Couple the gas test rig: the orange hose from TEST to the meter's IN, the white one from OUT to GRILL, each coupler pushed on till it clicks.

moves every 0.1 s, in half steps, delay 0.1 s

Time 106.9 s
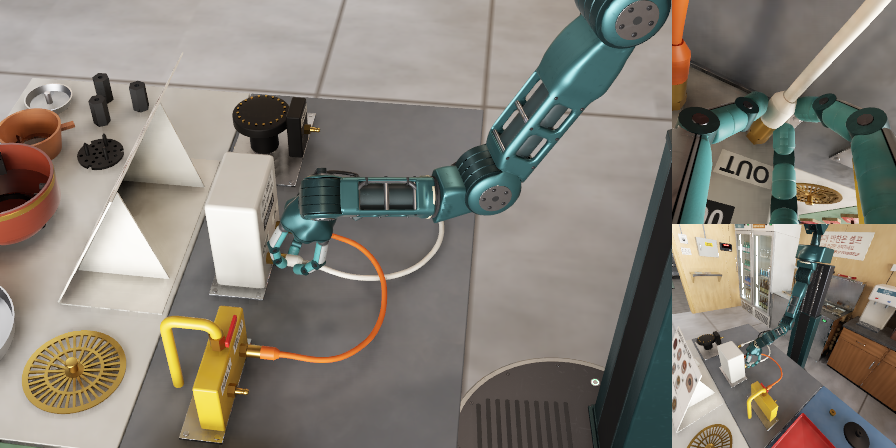C544 R473804544467594504483499401020t500477656i515509653m488507653e554753536

Rt500487497i494496499m501500497
Rt500489496i492495499
Rt500490495i490494497m502499496
Rt500483499i491495497m502499499
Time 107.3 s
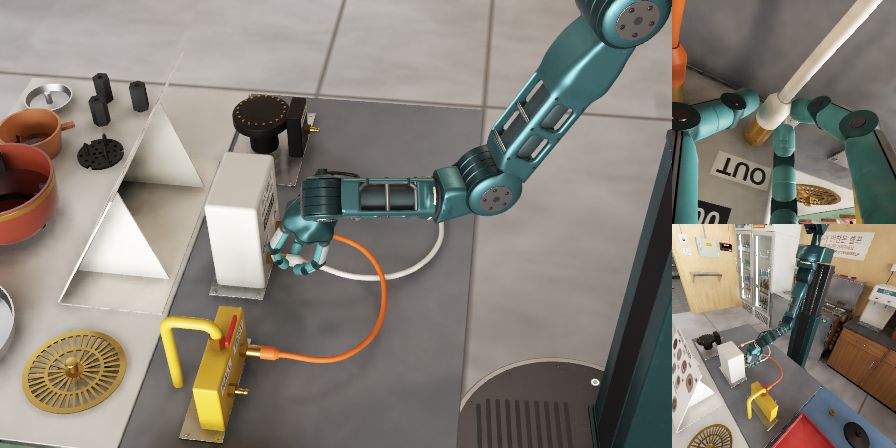C544 R474804543468595504483499401023t500466652i511506653m488507650e554753536

Rt500488502i493496496m500500501
Rt500493503i496498495m499501502
Ri501500497m499501502
Ri504502498
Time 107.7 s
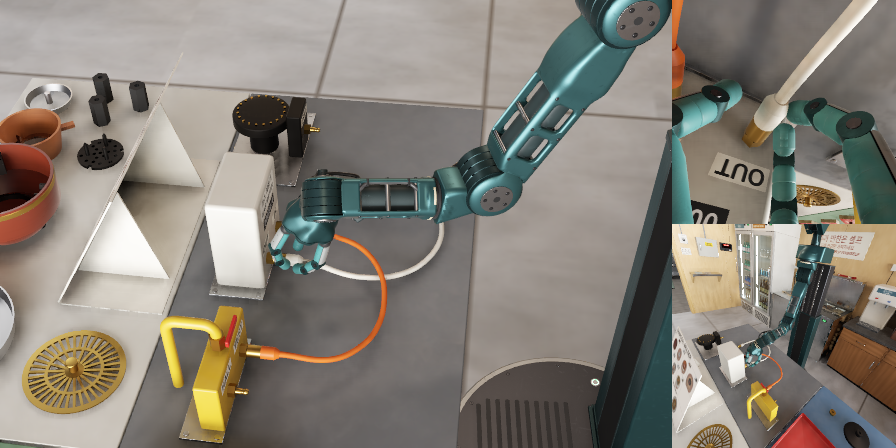C544 R474804543468595504483498401030t500456654i510506651m488507652e554753536

Ri505503499
Ri505503501
R500500502i503502503
Ri499500502
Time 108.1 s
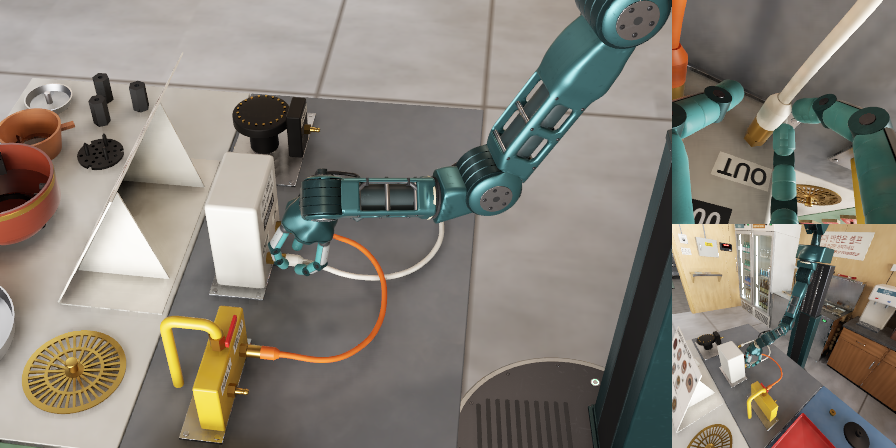C544 R474804543468595504483499401035t500456654i516509652m487507653e554753536

Ri497498501m502499501
R502494498
R506488496m502499500
R510482493m502499499
